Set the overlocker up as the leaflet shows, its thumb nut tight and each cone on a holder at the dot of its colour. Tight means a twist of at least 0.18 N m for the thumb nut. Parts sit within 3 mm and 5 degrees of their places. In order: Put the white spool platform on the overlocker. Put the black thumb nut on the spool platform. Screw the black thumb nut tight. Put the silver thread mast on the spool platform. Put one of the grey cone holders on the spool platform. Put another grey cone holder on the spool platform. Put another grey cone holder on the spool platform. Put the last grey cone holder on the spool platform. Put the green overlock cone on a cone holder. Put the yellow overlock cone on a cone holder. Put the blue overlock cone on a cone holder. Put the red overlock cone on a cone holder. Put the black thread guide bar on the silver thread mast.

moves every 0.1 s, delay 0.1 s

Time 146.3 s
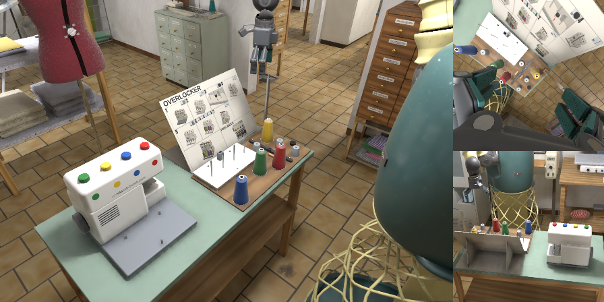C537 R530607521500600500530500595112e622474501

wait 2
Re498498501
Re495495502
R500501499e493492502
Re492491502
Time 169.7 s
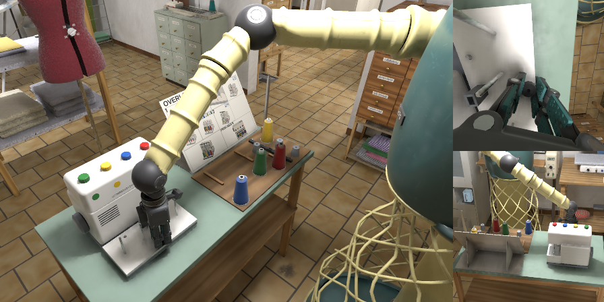C537 R450683394500600496543497410022e519557468

R499501499504514499500
R499501499503530499500
R499501499501545500500e499491488
R499501499501553500500
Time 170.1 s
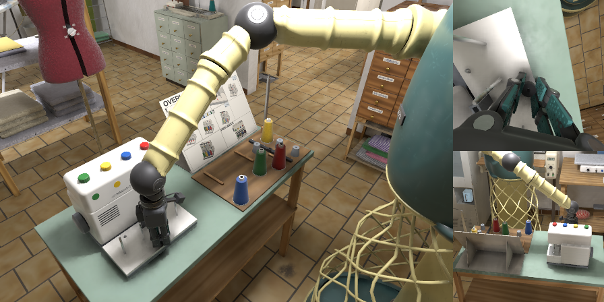C537 R450683394500600499503499400022e518554463

R499501500501555500500
R499501499500555500500e500489486
R499501500500554500500
R499501500501554500500
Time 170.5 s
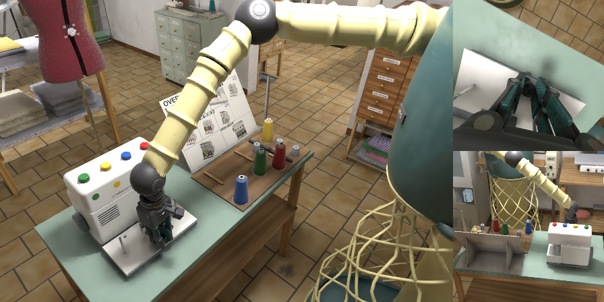C537 R450683394500600499430500429022e518549457

R499501500501555500500e501488482
R500501499501555500500
R500500500500555500500
R500500500500555500500
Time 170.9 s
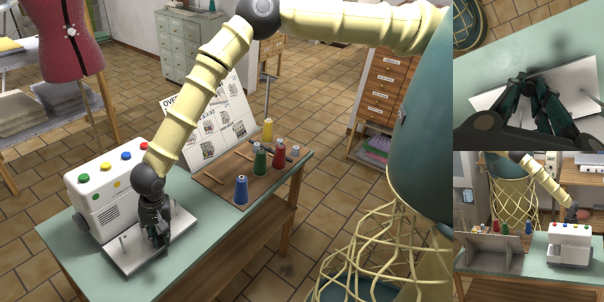C537 R450683394500600499400500503022e519543449

R500500500501554500500
R500500500501554499500
R500501500501554499500e503493477
R500501500501553500500
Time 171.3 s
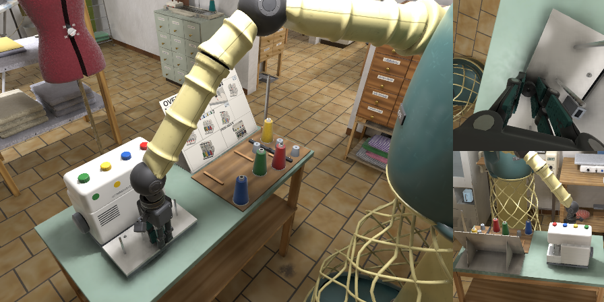C537 R450683394500600500433500574022e520539439

R500500500501554500500e504493480
R500500500501553500500e502497488
R500501500500552500500e501499495
R500500500500552500500e500500498
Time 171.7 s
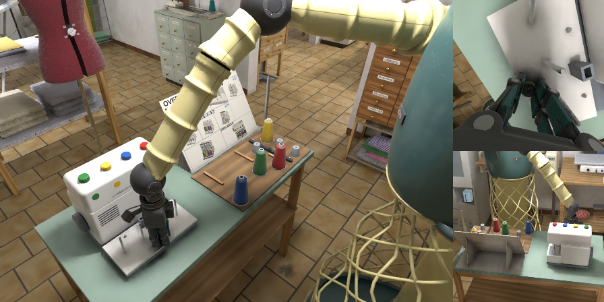C537 R450684394500600500507500600022e521537434

R500500500500551500500e500500499
R500500500500551500500e500500501
R500500500500551500500e499502500
R500500500500551500500e500500501
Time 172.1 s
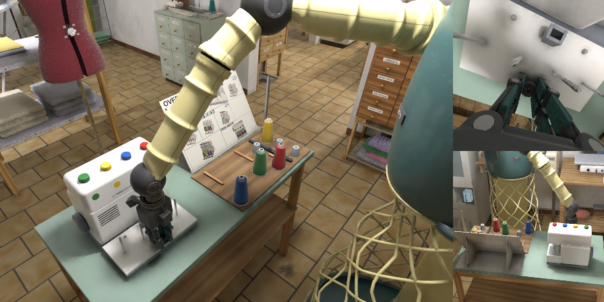C537 R450684394500600500574500567022e521537434

R500501499500552500500e500501500
R500500499500551500500e499502501
R500500499500551500500e499502500
R500500500500541500500e500500500
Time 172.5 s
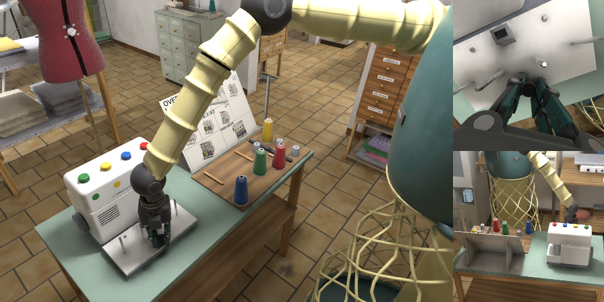C537 R450684394500600500600500496022e521537434

R500500500500519500500
hold
hold
R500500499500498500514
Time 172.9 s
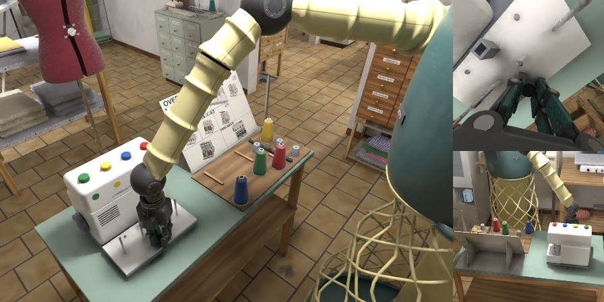C537 R450684394500600500598500480022e521537434

R500499499500492500511e498503512
R500499499499474500500e495509527
R501500501499457499500e493519544
R501501501500449500500e494523545
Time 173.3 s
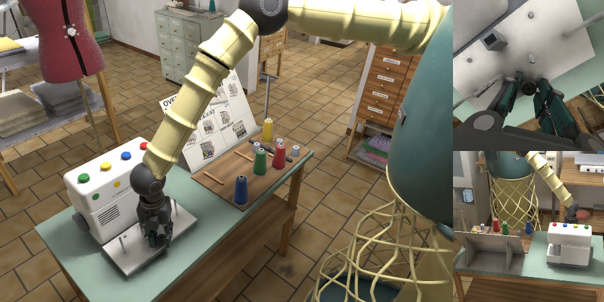C537 R451683394501600500599499516033e519541444

R499500502500447501500
R500499500500446500500e498515523
R500500499500446500500
R500500500499446500500e498516518
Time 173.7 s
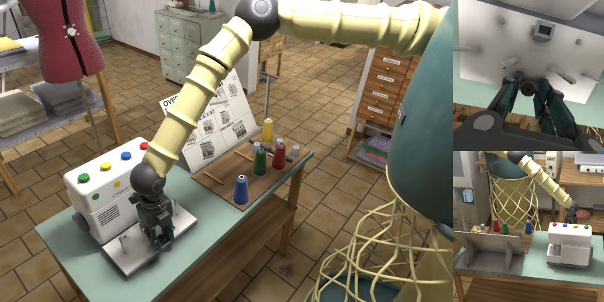C537 R450683394500600500557500582033e518548456

R500501501500446500500
R500500500500447500500e500513514
R500499499500446500500
R500500500500446500500e500514513
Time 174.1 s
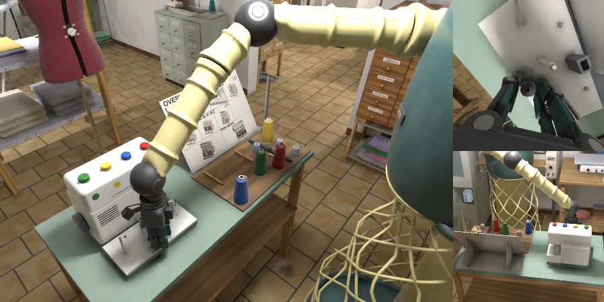C537 R450683394500600500480500598033e518553462

R500500500500446500500
R501501500500447500500e501513512
R501499499499448500500
R501500500500450500500e500505504
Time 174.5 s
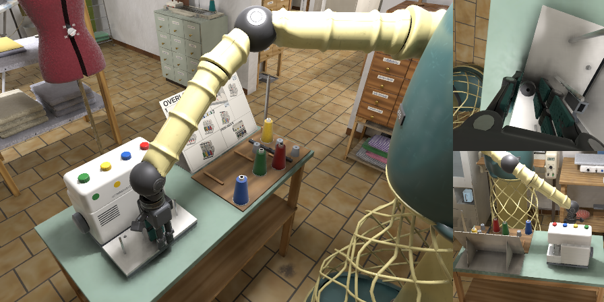C537 R450683394500600500416501554033e519559467

R500500500500452500500
R500500499500451500500
R500500500500450500500e500509508
R500500500500449500500
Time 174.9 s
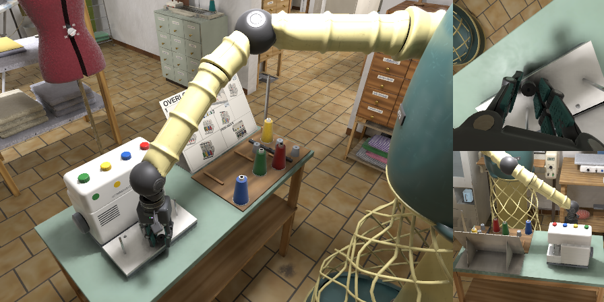C537 R450683394501600500402501483033e519561469

R500500500499449500500
R500500500499449500500e501509507
R500500500500448501500
R500500500500448501500e501509506
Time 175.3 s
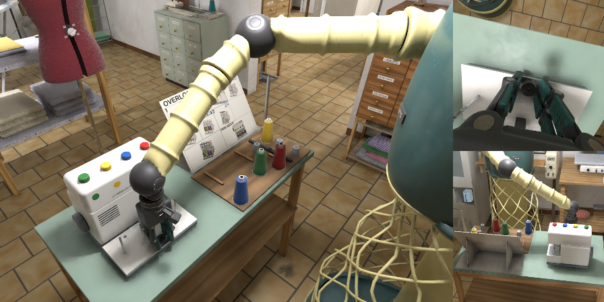C537 R450683394500600500441500419033e519564471

R501500500500449500500
R500500500500448500500e501509505
R500499500500448500500
R500500500500453500483e501507504
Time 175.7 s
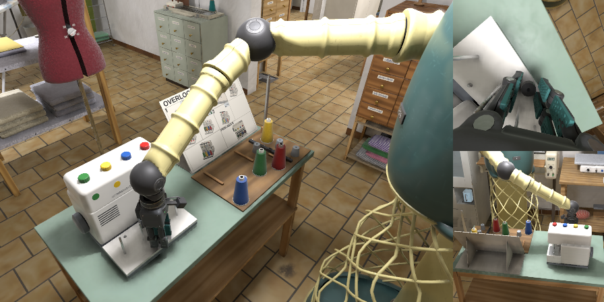C537 R450683394500600500515500401033e520567473

R500500500500473500500
R500500500500498500500
R500500500500524500500
R500500500500543500500e499496497
